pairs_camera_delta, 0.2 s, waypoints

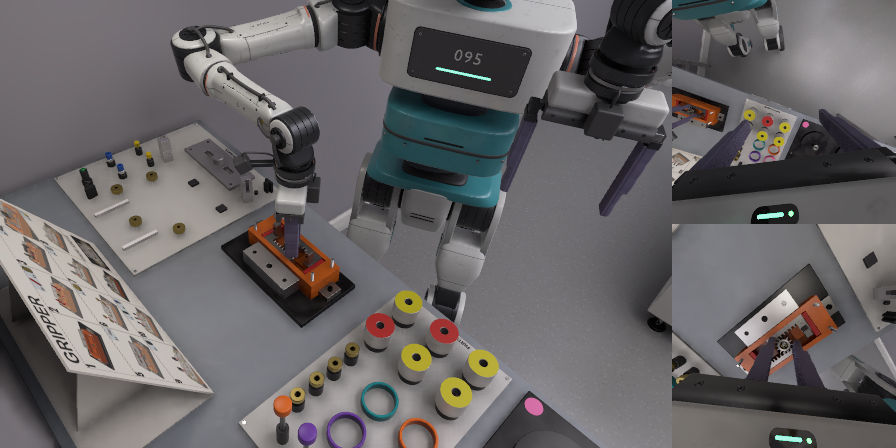R -83 37 943, -7 70 71, 4 -71 70, 33. L 314 -45 701, -8 70 71, 95 26 -15, 128. Base. Camera 1613, 8 -70 -71

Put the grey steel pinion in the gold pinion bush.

R: position x=+0 y=+0 z=+0 grip=+15 | base forward=+0 left=+0 turn_left=+0.0
